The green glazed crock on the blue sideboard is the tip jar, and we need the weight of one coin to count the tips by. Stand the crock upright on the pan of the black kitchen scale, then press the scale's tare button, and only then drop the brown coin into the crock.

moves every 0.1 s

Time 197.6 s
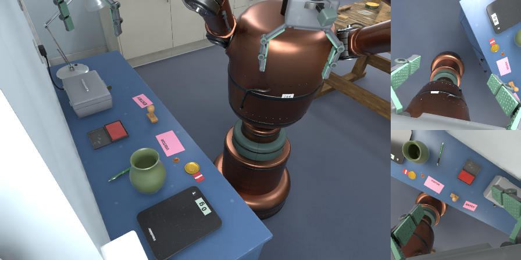C543 R430576433500600500403500523138e509551438 L562586395500600500403500523138e640559402

hold
R503503498499500500500e506498500 L501500500
R507510493498500500496e514495500 L502500499e502496503
R513520485496500501500e527491501 L504500497e506494503
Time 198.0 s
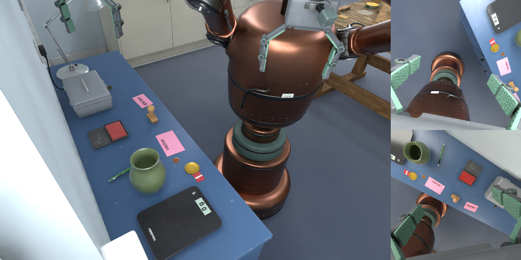C543 R431578432500600499403500523138e511550438 L563586395500600500403500523138e640559403

R520529477495500502493e539487504 L507499494e508493504
R526537470493500502500e546492501 L509499492e511493504
R530543466493500502490e547504494 L511500489e513491506
R531547464492500502500e545516487 L513500487e515489507
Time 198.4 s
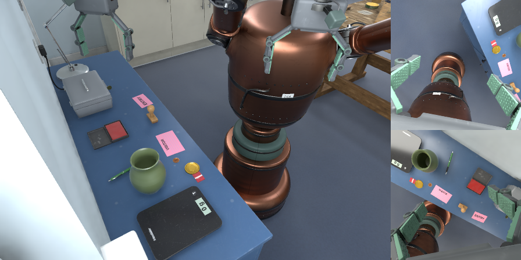C543 R440591422498600491403500523128e525548438 L566586392500600500403500523138e643557404

R531548463492500503497 L514500485e516489508
R532548464491500502500 L515499484e516489508
R532547464491500502497 L516499484e514489508
R532548464491500502500 L516499484e515489509
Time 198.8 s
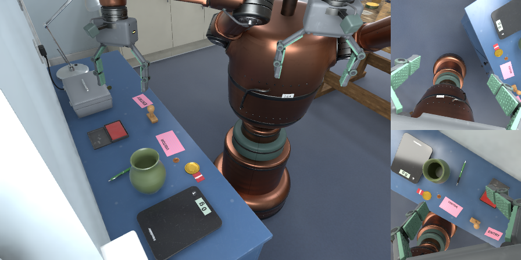C543 R451608409495598481403500523122e540556433 L571586386500600500403500523138e648553407

R531548464491500502497 L516500484e514490509
R530549463491500502500 L516500484e512492507
R529549464491500502500 L515499485
R525550467493500502500 L513499488
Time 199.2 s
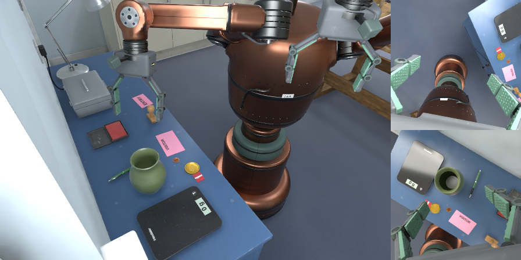C543 R461625397493595471403500523119e552567430 L576586381500600500403500523138e652550409

R518550471494500502500 L510500490
R510545477 L508501492
R504536483498500500503 L505500495
R501523490499500500503 L503499498
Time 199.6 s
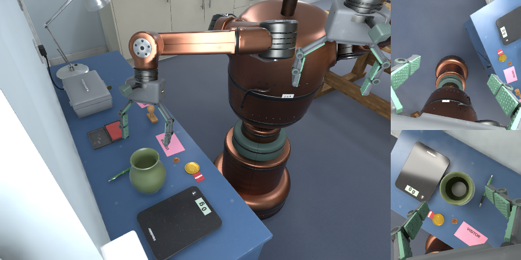C543 R465640389492594468403500524122e558579427 L579586378500600500403500523138e654551409

R500511496499500500497 L501499500
hold
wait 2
R500500500
hold
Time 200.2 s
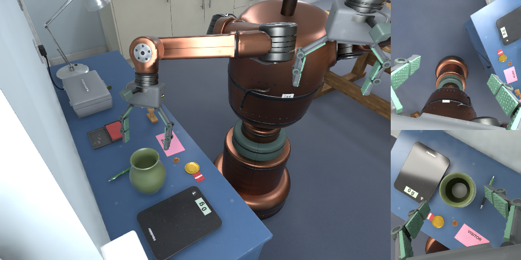C543 R465642388492594467403500524118e558580427 L579586378500600500403500523138e654551409

hold
R499508497
R497518494500500500492e496508496
R496530489e495515494
R495535487500500500489e493517493
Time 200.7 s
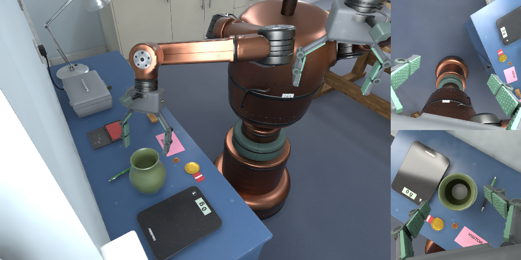C543 R464647386492594467403500524113e557583426 L579586378500600500403500523138e654551409

R495532488
R496525490499500500466
R498515495
hold
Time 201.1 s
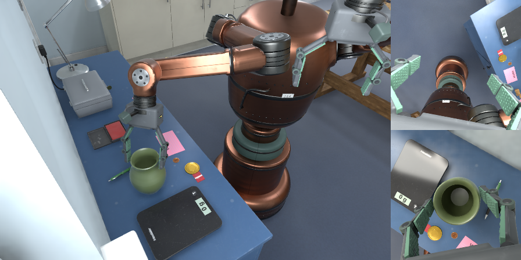C543 R463656382492594467403500524096e555588424 L579586378500600500403500523138e654551409

R500502500
hold
hold
R500499500
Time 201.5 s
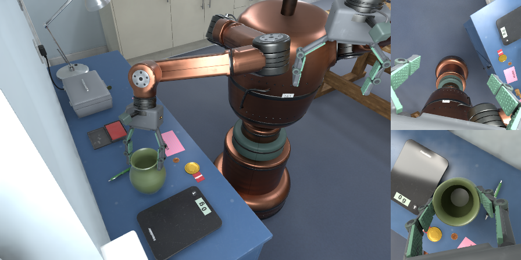C543 R463657382492594466403500524087e555588424 L579586378500600500403500523138e654551409

R500491500
R500482500
R500471500
R501467501
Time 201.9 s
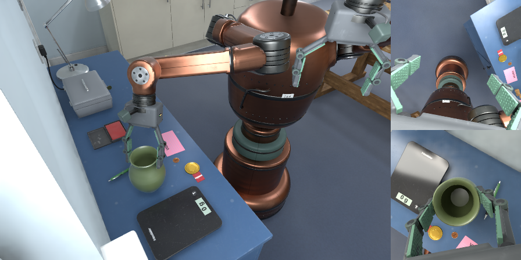C543 R463653382492594467403500524087e555586424 L579586378500600500403500523138e654551409

R501473501
hold
hold
hold
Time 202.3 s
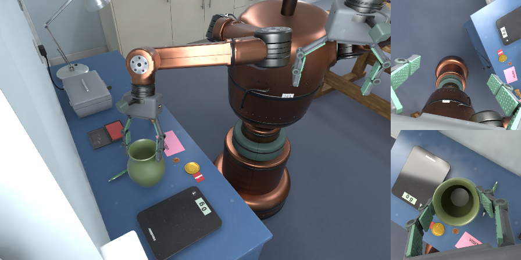C543 R463647382492594467403500524087e555583425 L579586378500600500403500523138e654551409

hold
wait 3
R500497501
hold
hold
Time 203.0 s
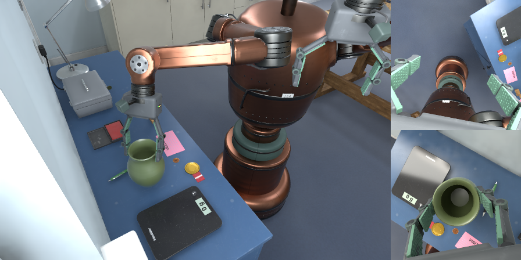C543 R463646382492594467403500524087e555583425 L579586378500600500403500523138e654551409

R505498494
R509498487500499500500
R517497474500498500500
R522496466
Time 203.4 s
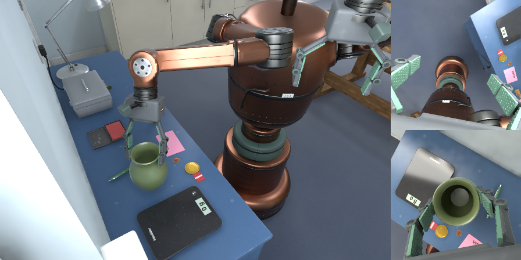C543 R466646377493594467403500522087e556584425 L579586378500600500403500523138e654551409

R528496456500497500500e509504502
R531496451500497500500e509505502
R533495448500497500500e506505501
R532495448499497500500e503504500
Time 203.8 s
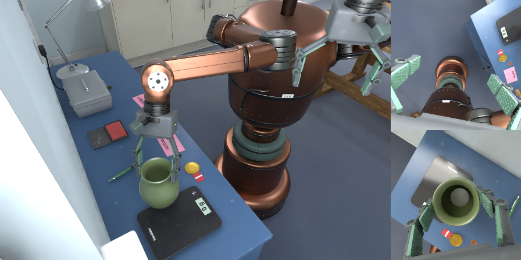C543 R477646360494594467402500520087e559586426 L579586378500600500403500523138e654551409

R530498451499497500500e500504499
R526503458499497500500
R518511472
R509517486
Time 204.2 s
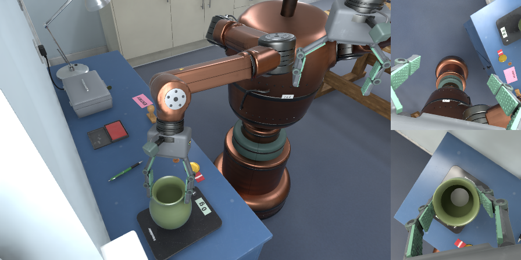C543 R485648347494594467401500517087e559588425 L579586378500600500403500523138e654551409

R502518497
R500514501499500500519
R500507501
hold
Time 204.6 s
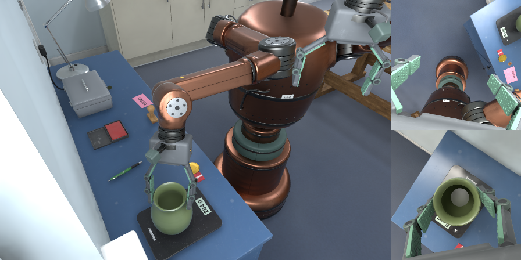C543 R486652346494594466401500516095e560591424 L579586378500600500403500523138e654551409

hold
hold
hold
hold
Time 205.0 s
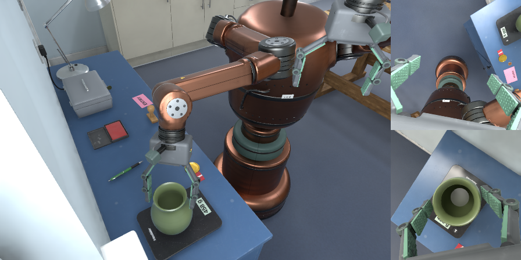C543 R485653346494594466401500517106e560591424 L579586378500600500403500523138e654551409

hold
R500492503
R501483507500500500496
R504473514501500500500
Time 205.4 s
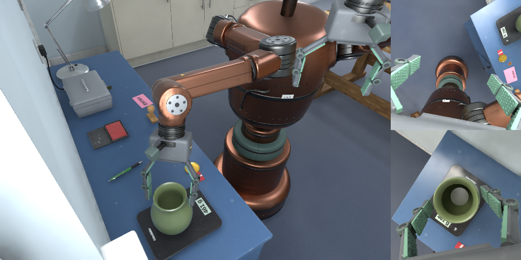C543 R485649347494594466401500517103e560590425 L579586378500600500403500523138e654551409

R509471520502500500482
R515478527504500499500
R520489532505500499474
R523498535506500499500e527495514
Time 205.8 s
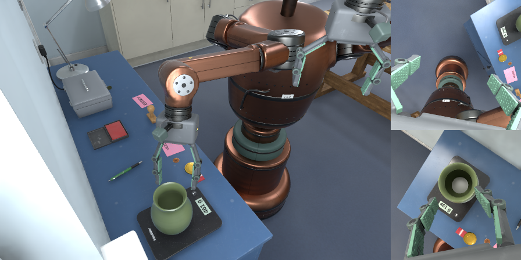C543 R490643357495595470401500517078e566587428 L579586378500600500403500523138e654551409

R524502535507500499476
R522508533507500499500
R520514529508500498479
R515524523509500498500
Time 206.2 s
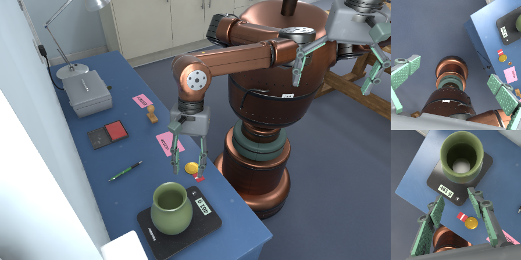C543 R498646368496597477401500517052e574587433 L579586378500600500403500523138e654551409

R511530517509500498474
R508538512509500498500
R504544507509500498475
R502547504509500498500e492518492
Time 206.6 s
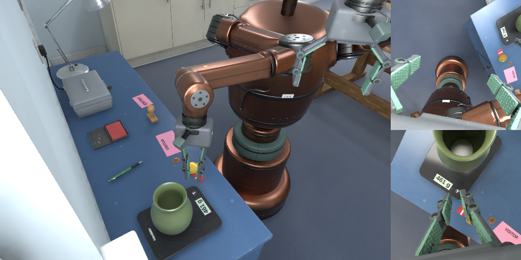C543 R500659371498599488401500517017e575592432 L579586378500600500403500523138e654551409

R501548503510500498479e489517491
R501546503509500498500
R501542503508500499500
R501534502505500499500
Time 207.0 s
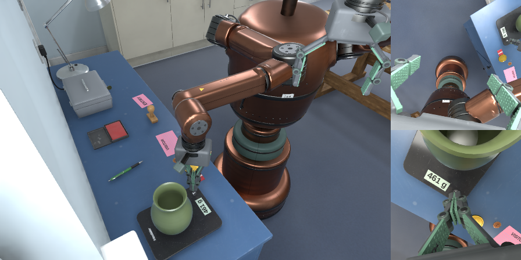C543 R501674372500600498401500517000e571599429 L579586378500600500403500523138e654551409

R501526501503500500500
R501518501
R501514501
R500509501
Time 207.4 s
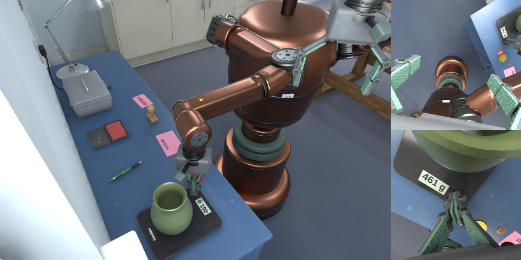C543 R501681372500600500401500517000e570603428 L579586378500600500403500523138e654551409

hold
hold
R499493501
R498484503
R493476514498499500508
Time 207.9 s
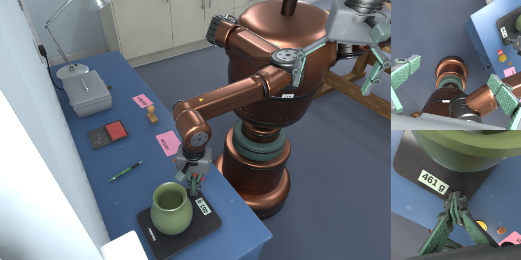C543 R501680373500600500401500517000e571602428 L579586378500600500403500523138e654551409

R488473528496498500517e510483507
R481479544494496500500e513482509
R477487554493495501522e510482508
R474494560493495501500e507486506
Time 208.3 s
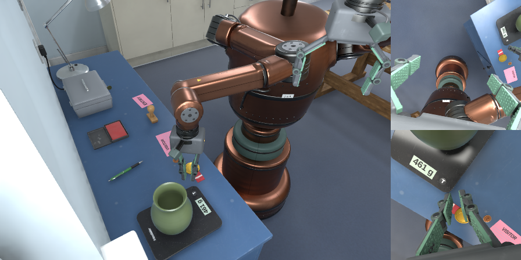C543 R495672385500600494401501513022e574597431 L579586378500600500403500523138e654551409

R474496561493495501514e502489503
R475498558494496501500e496493499
R477502552494496501500e492497496
R483509537e493503495
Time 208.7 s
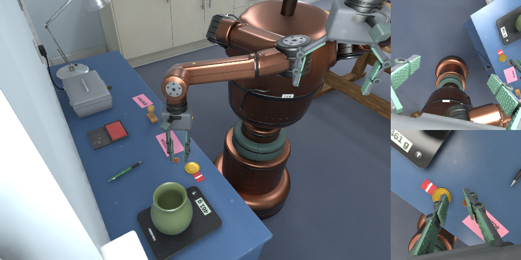C543 R486671405499599485400501508036e574594431 L579586378500600500403500523138e654551409

R490515522498498501500e495506496
R496513509e499507498
hold
R500502501
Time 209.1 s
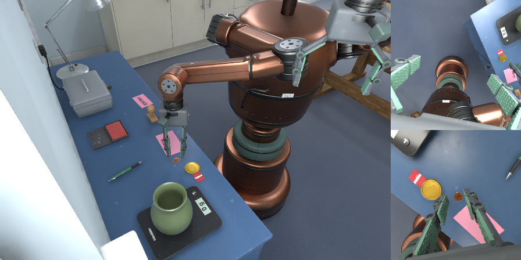C543 R484675410499598483400500506036e572595430 L579586378500600500403500523138e654551409

hold
hold
hold
R500507500
R500515500
